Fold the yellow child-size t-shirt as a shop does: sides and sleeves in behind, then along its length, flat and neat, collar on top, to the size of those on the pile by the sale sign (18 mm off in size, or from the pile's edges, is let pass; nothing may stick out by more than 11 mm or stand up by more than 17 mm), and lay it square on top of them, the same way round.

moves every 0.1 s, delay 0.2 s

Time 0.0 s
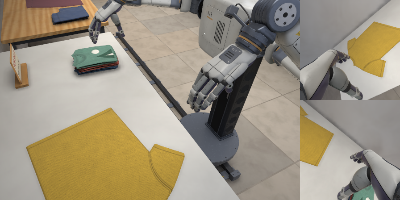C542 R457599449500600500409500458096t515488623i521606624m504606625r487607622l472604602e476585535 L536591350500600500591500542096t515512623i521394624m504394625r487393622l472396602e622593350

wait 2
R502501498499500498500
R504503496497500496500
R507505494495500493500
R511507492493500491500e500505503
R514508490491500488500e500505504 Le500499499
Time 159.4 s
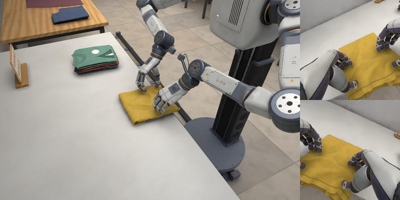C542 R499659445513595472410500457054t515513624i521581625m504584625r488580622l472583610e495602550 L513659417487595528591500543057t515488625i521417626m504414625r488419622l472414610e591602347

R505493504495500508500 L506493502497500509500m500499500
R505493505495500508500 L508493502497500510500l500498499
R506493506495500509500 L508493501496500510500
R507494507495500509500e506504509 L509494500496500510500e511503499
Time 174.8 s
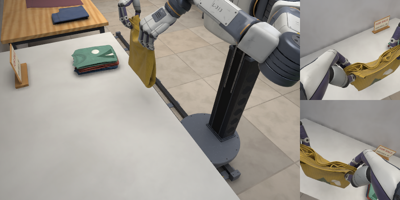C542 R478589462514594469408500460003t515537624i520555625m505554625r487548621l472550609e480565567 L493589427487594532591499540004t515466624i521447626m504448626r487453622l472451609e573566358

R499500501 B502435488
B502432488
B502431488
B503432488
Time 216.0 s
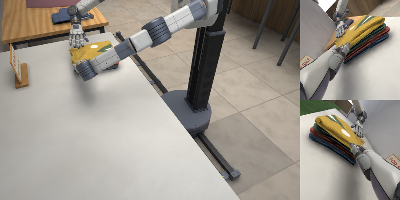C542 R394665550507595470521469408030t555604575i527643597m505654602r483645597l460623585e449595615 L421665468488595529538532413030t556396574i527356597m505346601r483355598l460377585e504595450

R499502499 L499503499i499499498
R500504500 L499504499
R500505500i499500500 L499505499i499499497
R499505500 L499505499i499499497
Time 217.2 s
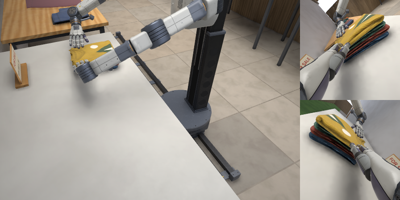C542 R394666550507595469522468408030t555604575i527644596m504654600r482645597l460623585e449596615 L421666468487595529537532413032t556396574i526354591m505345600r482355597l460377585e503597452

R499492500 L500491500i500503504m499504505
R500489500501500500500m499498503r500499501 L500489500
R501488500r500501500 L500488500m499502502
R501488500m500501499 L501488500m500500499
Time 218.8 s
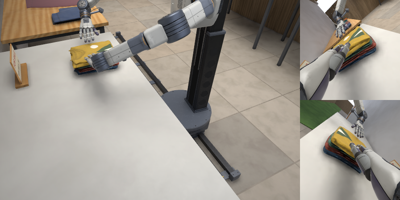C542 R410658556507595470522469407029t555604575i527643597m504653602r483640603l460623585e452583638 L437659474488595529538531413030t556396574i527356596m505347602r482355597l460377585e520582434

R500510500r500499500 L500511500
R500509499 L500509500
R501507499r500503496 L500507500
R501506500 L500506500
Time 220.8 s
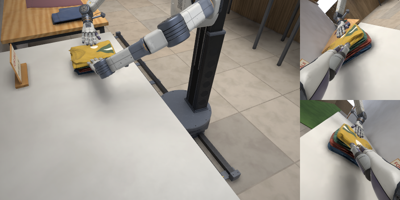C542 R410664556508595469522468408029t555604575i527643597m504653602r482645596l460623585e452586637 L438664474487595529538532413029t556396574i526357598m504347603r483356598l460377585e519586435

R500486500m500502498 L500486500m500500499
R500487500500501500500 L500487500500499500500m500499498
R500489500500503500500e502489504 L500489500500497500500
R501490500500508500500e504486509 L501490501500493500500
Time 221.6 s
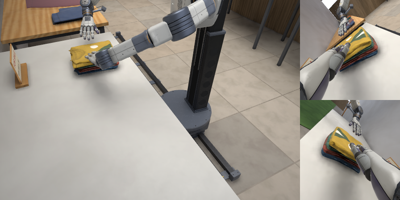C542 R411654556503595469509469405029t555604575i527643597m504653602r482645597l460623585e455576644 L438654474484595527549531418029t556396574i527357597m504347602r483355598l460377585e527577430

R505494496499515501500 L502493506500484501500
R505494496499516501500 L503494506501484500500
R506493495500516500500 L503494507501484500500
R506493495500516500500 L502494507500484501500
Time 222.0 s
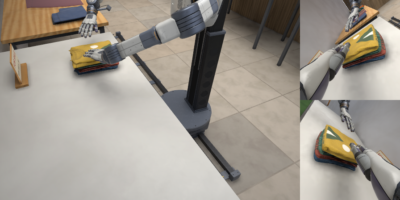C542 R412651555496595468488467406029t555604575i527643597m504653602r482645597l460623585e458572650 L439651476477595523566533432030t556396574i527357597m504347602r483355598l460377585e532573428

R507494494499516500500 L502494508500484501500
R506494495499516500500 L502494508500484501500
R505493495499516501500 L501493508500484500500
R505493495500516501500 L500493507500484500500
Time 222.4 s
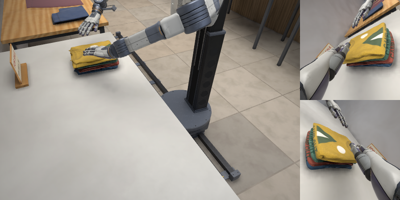C542 R415648553489594469466467412029t555604575i527643597m504653602r482645597l460623585e460567651 L440648479472594518580534450030t556396574i527357597m504347602r483355598l460377585e535568428

R505492495500516500500 L500492506501484500500
R502491496500515497500 L499491505502485498500e495488505
R500491496501513493500e499481487 L498491504503487494500e492484508
R499490496501511490500e499478484 L496490503505489492500e490478512
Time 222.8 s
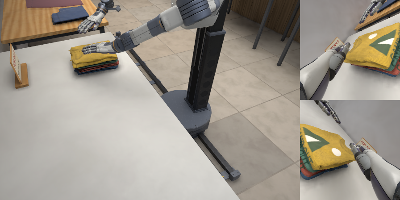C542 R416645551482594471449466421029t555604575i527643597m504653602r482645597l460623585e460563649 L439645481468594512588534468030t556396574i527357597m504347602r483355598l460377585e534563429

R498490496501510489500e500476482 L495490502506490490500e489475515
R496488496501510488500e501473480 L494488502506490490500e488473518
R496488495501510488500e502472476 L494488502506490490500e488472520
R495488495501510489500e503475478 L493488500506490490500e489474520
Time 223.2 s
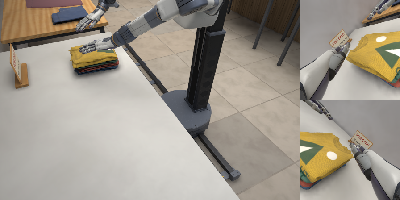C542 R416641549491596475430476433029t555604575i527643597m504653602r482645597l460623585e460552641 L438641482478596515596524488030t556396574i527357597m504347602r483355598l460377585e528552435

R494488495501510489500e503482482 L492488499506490491500e491480517
R493489495501509489500e502486485 L491489500506491491500e493485514
R493489495500509489500e502489486 L492489500506491491500e493489512
R492488494500509490500e500494490 L491488500506491491500e495494507
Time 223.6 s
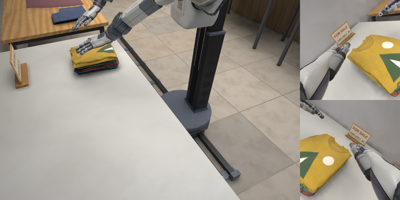C542 R415636548502597477419488442029t555604575i527643597m504653602r482645597l460623585e460545635 L436636483488597520599512502030t556396574i527357597m504347602r483355598l460377585e525545441

R493488494501509490500e498503498 L491488500506491491500e497503500
R493489495501508490500e495511503 L492490500506492492500e499511494
R493491496500508490500e494515505 L492490499505492492500e499515492
R493490496500508491500e494515504 L492490498505492492500e498515493
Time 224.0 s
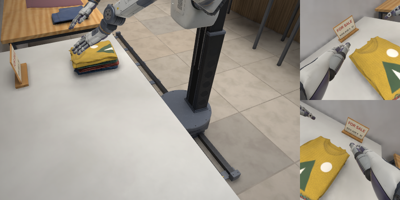C542 R412631545514596476412501453029t555604575i527643597m504653602r482645597l460623585e460543631 L433631483497596527599499515030t556396574i527357597m504347602r483355598l460377585e523543444

R493490496501507491500e494515503 L492490499505493493500e497515494
R493490496501507492500e493515501 L492491499505493494500e496514495
R493491496500506492500e494513500 L492491499504494494500e495513497
R495494498500504495500e496509499 L495494499503496496500e496509498
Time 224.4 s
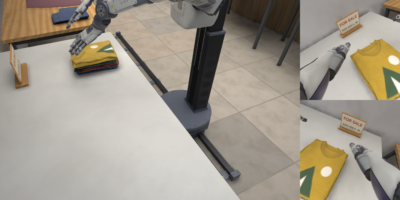C542 R409627544524594475408514463029t555604575i527643597m504653602r482645597l460623585e458549633 L430627483504594534596486525030t556396574i527357597m504347602r483355598l460377585e522549441

hold
hold
L500499500500500500500
R500500500 L500500500
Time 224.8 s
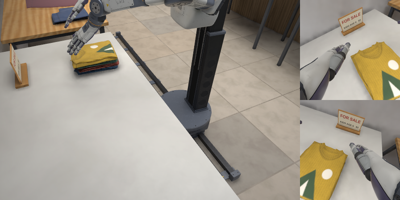C542 R408625543530592474407521469029t555604575i527643597m504653602r482645597l460623585e456553633 L428625483508592539593479531030t556396574i527357597m504347602r483355598l460377585e521553440

hold
L504505501498502502500e504503496
L508508501496505505500e508510490
L511511500495508508500
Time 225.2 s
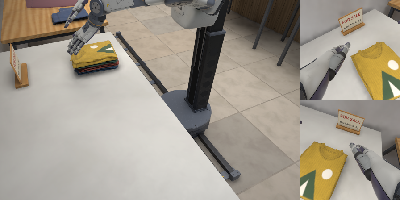C542 R408625543529592474407521469029t555604575i527643597m504653602r482645597l460623585e456553633 L428625483508592539593480530030t556396574i527357597m504347602r483355598l460377585e521553440

L511512500495509508500e512510488
L511514501495509509500e512512488
L511514501494509509500e512513488
L511514500494509509500
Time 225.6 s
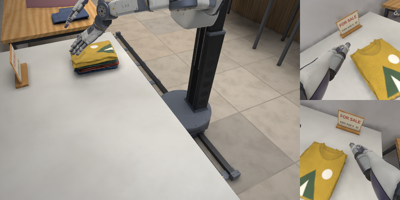C542 R408625543529592474407521469029t555604575i527643597m504653602r482645597l460623585e456553633 L432629483502595531597492521030t556396574i527357597m504347602r483355598l460377585e526558435

L510513499494510510500
L510514498493510510500
L509515498493510510500
L508515498493511511500
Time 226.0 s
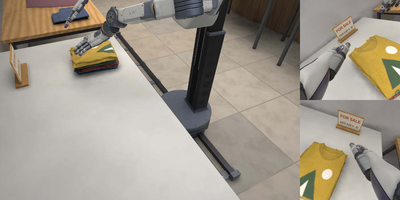C542 R408625543529592474407521469029t555604575i527643597m504653602r482645597l460623585e456553633 L435635482493597524599505509030t556396574i527357597m504347602r483355598l460377585e530561431

L508514497493511511500
L507513497493511511500
L507513496493512511500
L505513495493513510500
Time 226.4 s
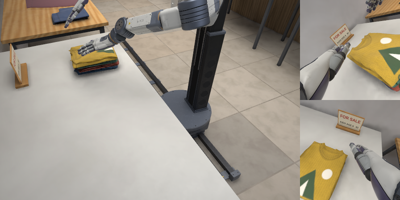C542 R408625543529592474407521469029t555604575i527643597m504653602r482645597l460623585e456553633 L439641481479597515597523490030t556396574i527357597m504347602r483355598l460377585e536571426

L504512494495513508500
L500511492497514505500
L496511490498516501500
L492509488499516499500
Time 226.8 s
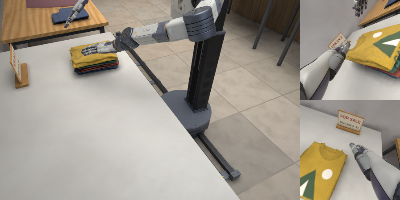C542 R408625543529592474407521469029t555604575i527643597m504653602r482645597l460623585e456553633 L441646479469594511589533469030t556396574i527357597m504347602r483355598l460377585e540575424

L489507484499516499500e470467520
L487506483499516499500e472482518
L486507483499516499500e475496515
L486508483500516498500e476506513
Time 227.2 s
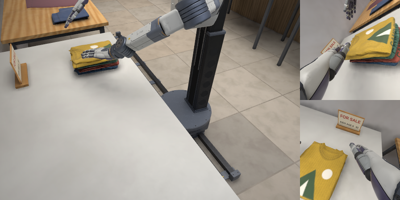C542 R408625543529592474407521469029t555604575i527643597m504653602r482645597l460623585e456553633 L438650474471594516581533451030t556396574i527357597m504347602r483355598l460377585e532565429

L486508483499516498500e476513512
L486508485499516499500e478516512
L487508487499516499500e477522512
L489507490499516499500e479526511
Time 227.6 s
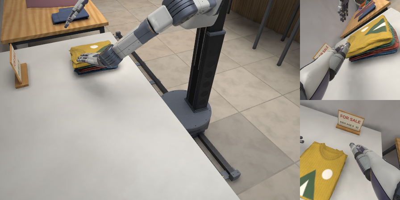C542 R408625542529592474407521469029t555604575i527643597m504653602r482645597l460623585e456553633 L431653466479595521566530431030t556396574i527357597m504347602r483355598l460377585e519568436

L491507492499515499500e481528511
L494509495499513499500e485524512
L497509497499510499500e487521510
L498510500500506499500e491516507
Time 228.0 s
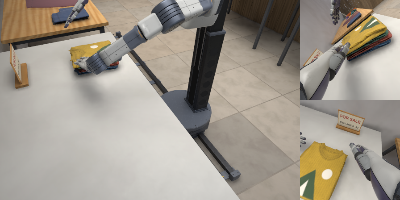C542 R408625543529592474407521469029t555604575i527643597m504653602r482645597l460623585e456553633 L428656463484596524550529418030t556396574i527357597m504347602r483355598l460377585e513576440

Re500501501 L499510502e497513503
L499510502e500511501
L500509501e501508500
L500509501e502508500
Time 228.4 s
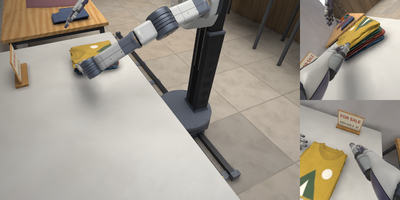C542 R408625543529592474407521469029t555604575i527643597m504653602r482645597l460623585e456553633 L427661462488596525542528414030t556396574i527357597m504347602r483355598l460377585e509585443

L500508500e501508500
L499506500e500507501
L500505500e502506500
L500504501e502506499
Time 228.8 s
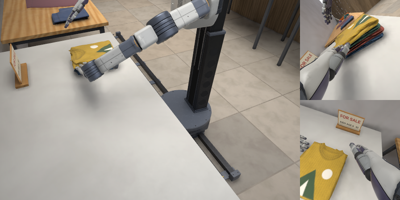C542 R408625543529592474407521469029t555604575i527643597m504653602r482645597l460623585e456553633 L427664463488596525543528414030t556396574i527357597m504347602r483355598l460377585e509587443

L500504500e502506499
L499503501e501506500
L498502501500501500500e499506502
L498500502e498504502
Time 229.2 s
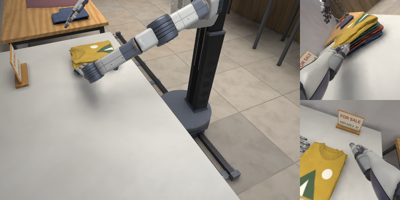C542 R408625543529592474407521469029t555604575i527643597m504653602r482645597l460623585e456553633 L427666463488596525542528414030t556396574i527357597m504347602r483355598l460377585e510590443

L498500503500502500500e499504503
L498500503
L498501503500502500500
hold
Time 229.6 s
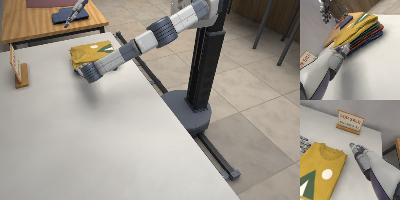C542 R408624543529592474407521469029t555604575i527643597m504653602r482645597l460623585e456553633 L426666463488596525541528413030t556396574i527357597m504347602r483355598l460377585e509592444

hold
hold
L499501501
L498501502499501500500
L497500503499502500500
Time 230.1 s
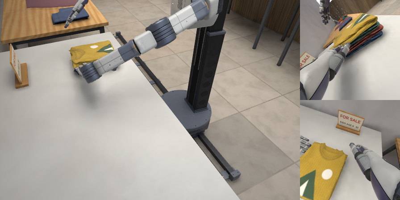C542 R408625543529592474407521469029t555604575i527643597m504653602r482645597l460623585e456553633 L425666464488596526540528413030t556396574i527357597m504347602r483355598l460377585e508593445

L497501503500502500500
L497501503500502500500
L497501503499502499500
L498501502499502499500m501501502
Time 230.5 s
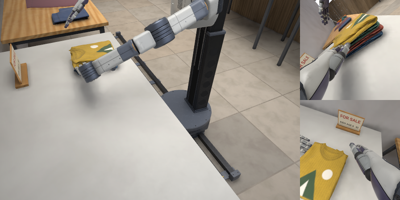C542 R408625543529592474407521469029t555604575i527643597m504653602r482645597l460623585e456553633 L424666465489596526538529412030t556396574i527357597m504346601r483355598l460377585e506594447

L498501502499502500500
hold
hold
Lm500502503
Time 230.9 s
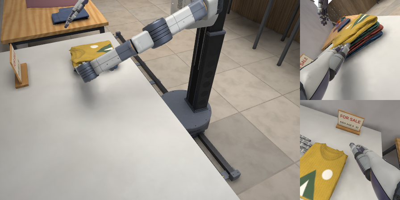C542 R408625543529592474407521469029t555604575i527643597m504653602r482645597l460623585e456553633 L423666466489596526535528411030t556396574i526357597m504345601r483355598l460377585e505595449

hold
hold
L499501501m500501501
L498501502500501499500
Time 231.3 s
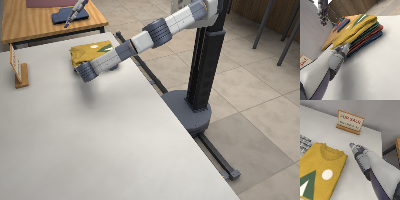C542 R408625543529592474407521469029t555604575i527643597m504653602r482645597l460623585e456553633 L423666466489596526535528411030t556396574i526357597m504345601r483355598l460377585e505595449

L498502503
L498502503m500500499
L498502503
L498502503498501500500
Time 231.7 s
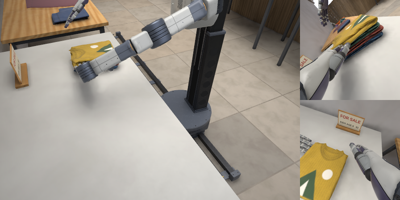C542 R408624543529592474407521469029t555604575i527643597m504653602r482645597l460623585e456553633 L423666466490596527534529411030t556396574i526357597m504346602r483355598l460377585e504596450

Lm500500498
L499503503499501499500m500500498
L499503502m501500498
Lm501500497
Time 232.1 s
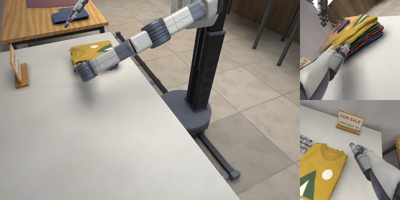C542 R408624543529592474407521469029t555604575i527643597m504653602r482645597l460623585e456553633 L423666467489596527534529410030t556396574i526357597m504346602r483355598l460377585e504596451

Lm501499496
Lm500498495
Lm500500498
Lm500500501r500501500
